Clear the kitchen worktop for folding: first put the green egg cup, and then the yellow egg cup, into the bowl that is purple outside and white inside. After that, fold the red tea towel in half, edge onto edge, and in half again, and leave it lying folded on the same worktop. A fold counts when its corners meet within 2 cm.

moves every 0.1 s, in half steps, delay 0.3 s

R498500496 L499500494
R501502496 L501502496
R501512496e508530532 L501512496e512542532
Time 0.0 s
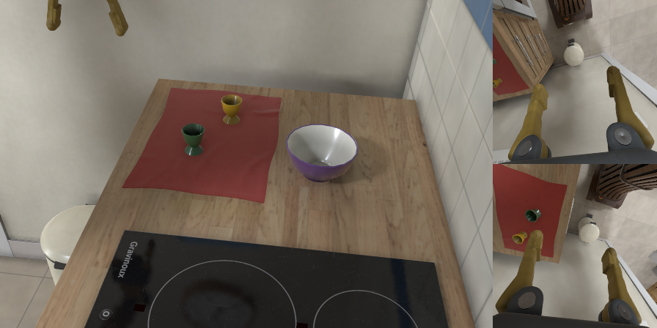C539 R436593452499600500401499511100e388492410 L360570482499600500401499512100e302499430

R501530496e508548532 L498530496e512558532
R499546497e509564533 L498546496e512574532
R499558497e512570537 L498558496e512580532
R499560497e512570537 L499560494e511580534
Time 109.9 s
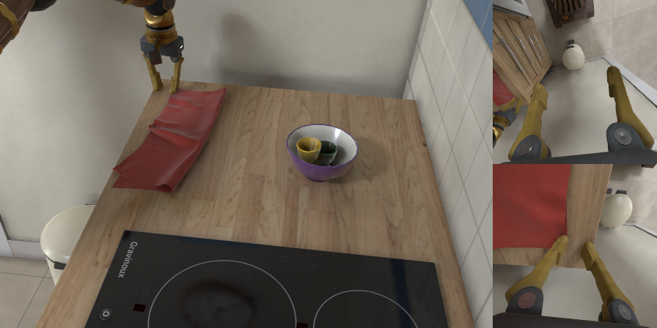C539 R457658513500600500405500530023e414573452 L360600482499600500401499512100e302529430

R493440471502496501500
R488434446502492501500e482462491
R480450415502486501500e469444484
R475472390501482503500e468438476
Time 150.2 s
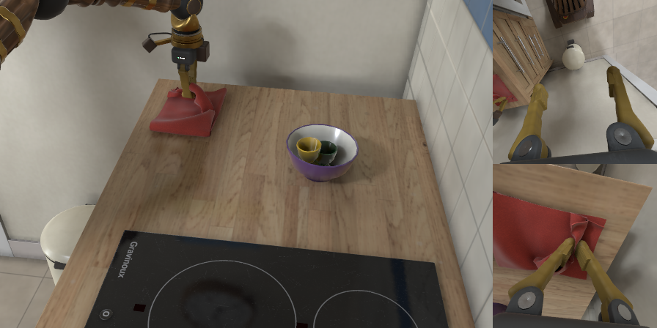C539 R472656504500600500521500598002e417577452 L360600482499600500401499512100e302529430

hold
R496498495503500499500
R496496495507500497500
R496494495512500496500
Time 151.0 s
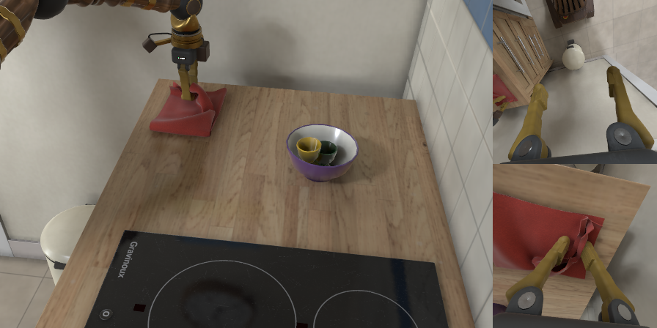C539 R472656505501600502521498598020e416576452 L360600482499600500401499512100e302529430

R494492508
R487494516
R483498522
R481498526
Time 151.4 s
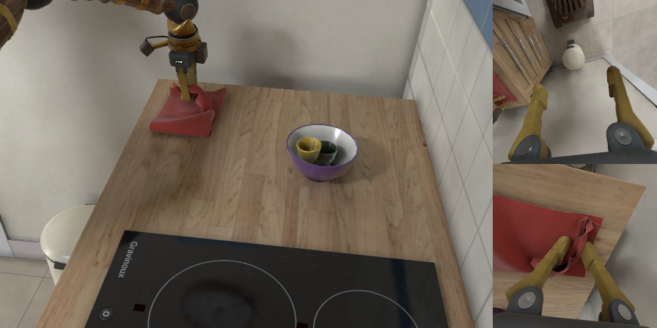C539 R472655505504599509520490597020e413573452 L360600482499600500401499512100e302529430

R482498527
R482498527
R481498526
R479498524
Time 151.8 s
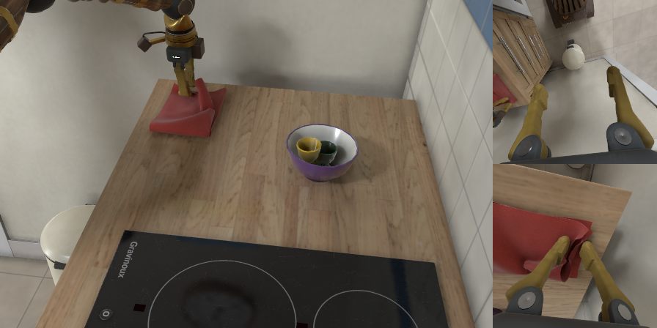C539 R470655509505599509520490597020e413575452 L360600482499600500401499512100e302529430

R484500516
R491504503
R494508494
R496508492
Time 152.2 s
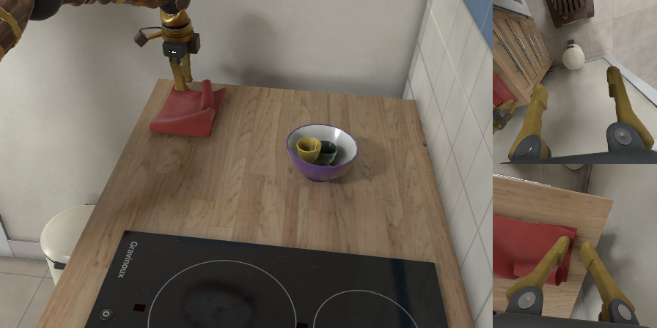C539 R467655515505600509521491597020e414578453 L360600482499600500401499512100e302529430

hold
hold
R497494491
R497486491
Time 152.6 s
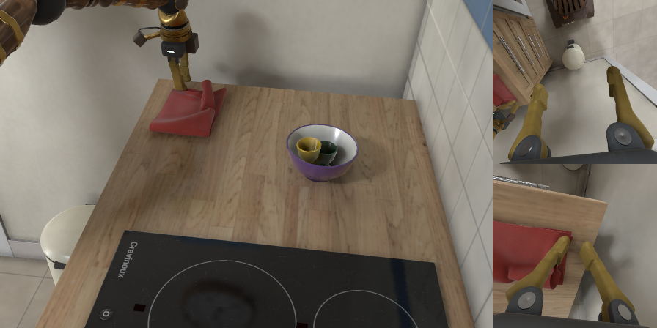C539 R466656517505600509520490597020e415580453 L360600482499600500401499512100e302529430

R497474491
R495464489
R495458489
R495460489
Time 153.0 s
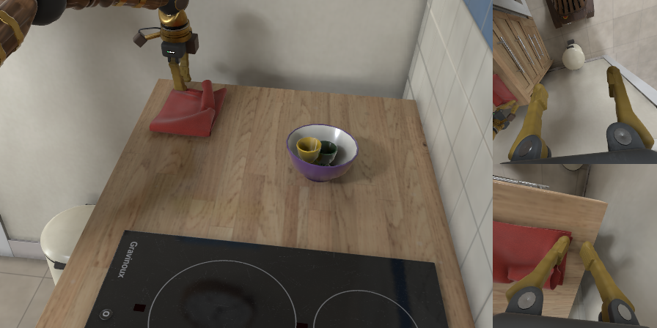C539 R466656517505600509520490597020e415580453 L360600482499600500401499512100e302529430

R497472491
R497486491
hold
R496496492
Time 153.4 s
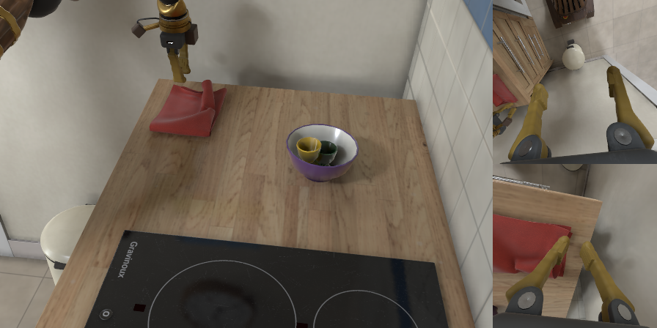C539 R466649517505599509520490597020e414575452 L360600482499600500401499512100e302529430

hold
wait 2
R501498477503500499489e509530504
R507500457504500498500
R517500427505500496500
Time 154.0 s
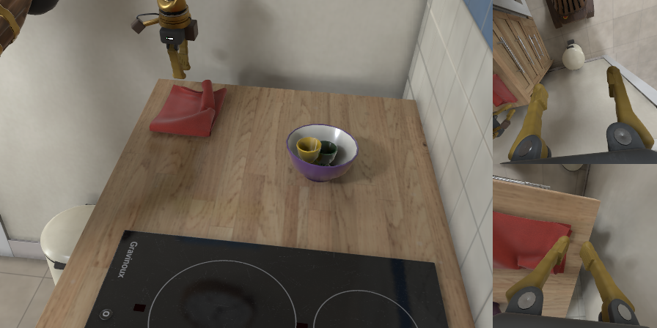C539 R466648517505599509520490597020e414575452 L360600482499600500401499512100e302529430

R524500406506500494500
R529502392507500493500
R527504395507500493500
R521514418
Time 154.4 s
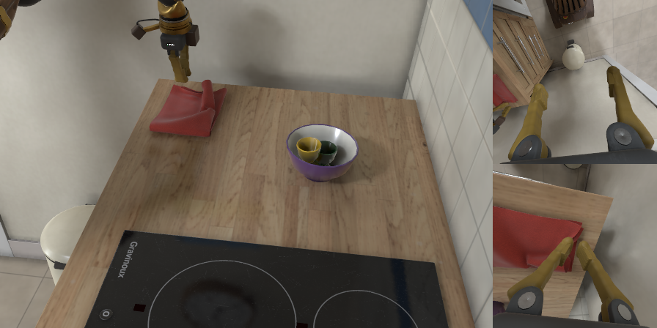C539 R468649509506599511520488597008e410571452 L360600482499600500401499512100e302529430

R516520448
R518520481
R523512506
R529506522
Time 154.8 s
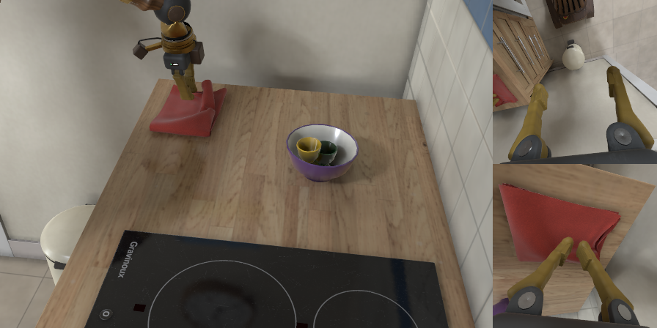C539 R473650494510598515520483597008e408561448 L360600482499600500401499512100e302529430

R532504524e537568517
R531504526501500498500
R529506524
R528506526
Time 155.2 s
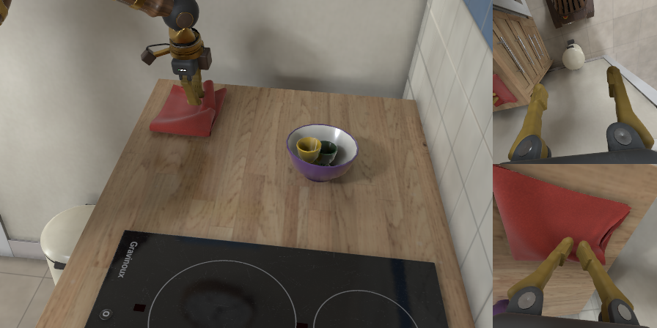C539 R477653495509598514520484597008e411563449 L360600482499600500401499512100e302529430

R528506526
R527506525
R523506523
R519504522
